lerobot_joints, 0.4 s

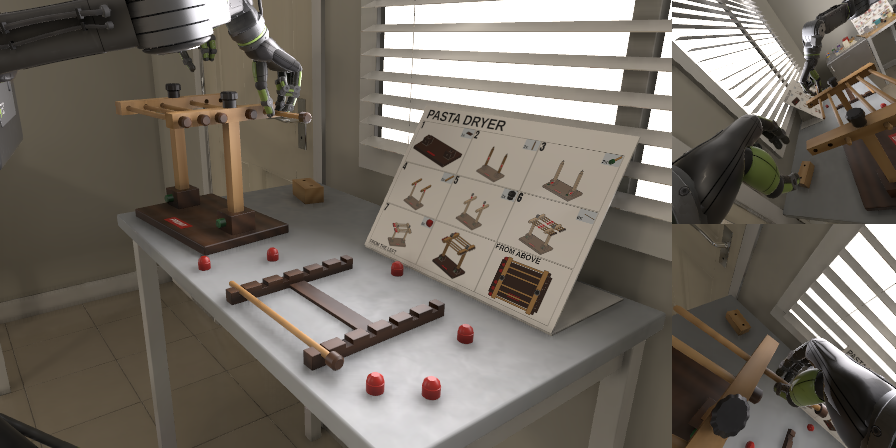R joints 101 24 -89 91 74 -69 49, 552 -8 261, -1 2 -100, 92 39 -1, 6, tips 15 39 124, 22 61 126, 4 60 125, -10 40 66, -22 39 60. L joints 98 82 -80 91 136 -64 -50, 472 355 337, 24 -35 -91, -51 75 -42, 46, tips 15 -16 124, 23 -77 125, 6 -77 125, -10 -40 66, -21 -39 59. Torso joints 470. Base. Camera 257 -1054 401, 35 88 -33, 93 -37 0
{"right_j1.pos": 101.0, "right_j2.pos": 24.1, "right_j3.pos": -88.5, "right_j4.pos": 91.1, "right_j5.pos": 74.3, "right_j6.pos": -69.0, "right_j7.pos": 48.7, "right_grip.pos": 6, "right_thumb_x.pos": 14.9, "right_thumb_y.pos": 39.1, "right_thumb_z.pos": 124.5, "right_index_x.pos": 21.9, "right_index_y.pos": 60.9, "right_index_z.pos": 126.0, "right_middle_x.pos": 3.7, "right_middle_y.pos": 59.6, "right_middle_z.pos": 125.4, "right_ring_x.pos": -9.7, "right_ring_y.pos": 40.0, "right_ring_z.pos": 65.8, "right_little_x.pos": -21.6, "right_little_y.pos": 38.9, "right_little_z.pos": 59.7, "left_j1.pos": 98.2, "left_j2.pos": 81.8, "left_j3.pos": -79.9, "left_j4.pos": 90.5, "left_j5.pos": 136.4, "left_j6.pos": -64.5, "left_j7.pos": -49.7, "left_grip.pos": 48, "left_thumb_x.pos": 15.2, "left_thumb_y.pos": -16.4, "left_thumb_z.pos": 124.3, "left_index_x.pos": 23.5, "left_index_y.pos": -77.4, "left_index_z.pos": 125.3, "left_middle_x.pos": 6.0, "left_middle_y.pos": -77.4, "left_middle_z.pos": 125.3, "left_ring_x.pos": -9.8, "left_ring_y.pos": -39.9, "left_ring_z.pos": 66.0, "left_little_x.pos": -21.4, "left_little_y.pos": -39.4, "left_little_z.pos": 59.2, "t1.pos": 469.8, "forward.pos": 0.0, "left.pos": 0.0, "turn_left.pos": 0.0}

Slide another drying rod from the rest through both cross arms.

{"right_j1.pos": 101.7, "right_j2.pos": 23.9, "right_j3.pos": -87.9, "right_j4.pos": 90.7, "right_j5.pos": 75.2, "right_j6.pos": -69.8, "right_j7.pos": 48.2, "right_grip.pos": 23, "right_thumb_x.pos": 14.4, "right_thumb_y.pos": 27.6, "right_thumb_z.pos": 124.8, "right_index_x.pos": 21.9, "right_index_y.pos": 68.5, "right_index_z.pos": 125.6, "right_middle_x.pos": 3.7, "right_middle_y.pos": 68.2, "right_middle_z.pos": 125.6, "right_ring_x.pos": -9.7, "right_ring_y.pos": 40.0, "right_ring_z.pos": 65.8, "right_little_x.pos": -21.1, "right_little_y.pos": 39.1, "right_little_z.pos": 59.7, "left_j1.pos": 98.2, "left_j2.pos": 81.8, "left_j3.pos": -79.9, "left_j4.pos": 90.6, "left_j5.pos": 136.4, "left_j6.pos": -64.5, "left_j7.pos": -49.7, "left_grip.pos": 48, "left_thumb_x.pos": 15.2, "left_thumb_y.pos": -16.9, "left_thumb_z.pos": 124.3, "left_index_x.pos": 23.5, "left_index_y.pos": -77.6, "left_index_z.pos": 125.3, "left_middle_x.pos": 6.0, "left_middle_y.pos": -76.8, "left_middle_z.pos": 125.2, "left_ring_x.pos": -9.8, "left_ring_y.pos": -39.8, "left_ring_z.pos": 66.0, "left_little_x.pos": -20.9, "left_little_y.pos": -39.5, "left_little_z.pos": 58.4, "t1.pos": 469.8, "forward.pos": 0.1, "left.pos": -0.1, "turn_left.pos": 0.0}
